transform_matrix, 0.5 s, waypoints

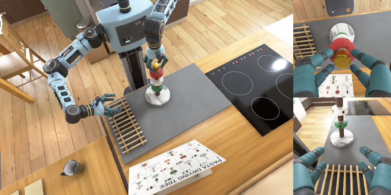R 458 -280 220, -9 86 -50, 100 8 -4, 68, tips 19 -42 131, 19 42 131, -19 42 131, -19 -42 131. L 426 -8 340, 0 0 -100, 12 99 0, 34, tips 19 25 131, 19 -25 131, -19 -25 131, -19 25 131. Base. Camera 886 -229 939, -46 14 -88, 44 89 -9
right matrix: -0.006 0.996 -0.091 0.458 0.498 0.082 0.863 -0.280 0.867 -0.041 -0.497 0.220; gripper: 0.068; thumb: 0.019 -0.042 0.131; index: 0.019 0.042 0.131; middle: -0.019 0.042 0.131; ring: -0.019 -0.042 0.131
left matrix: -0.993 0.116 -0.003 0.426 0.116 0.993 0.004 -0.008 0.004 0.003 -1.000 0.340; gripper: 0.034; thumb: 0.019 0.025 0.131; index: 0.019 -0.025 0.131; middle: -0.019 -0.025 0.131; ring: -0.019 0.025 0.131
base: 0.000 0.000 0.000

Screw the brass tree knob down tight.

right matrix: -0.006 0.996 -0.091 0.458 0.499 0.082 0.863 -0.280 0.867 -0.040 -0.497 0.220; middle: -0.019 0.042 0.132
left matrix: -0.988 -0.157 -0.004 0.426 -0.157 0.988 0.003 -0.009 0.003 0.004 -1.000 0.338; gripper: 0.005; thumb: 0.019 0.007 0.127; index: 0.019 -0.001 0.125; middle: -0.019 -0.001 0.125; ring: -0.019 0.001 0.125
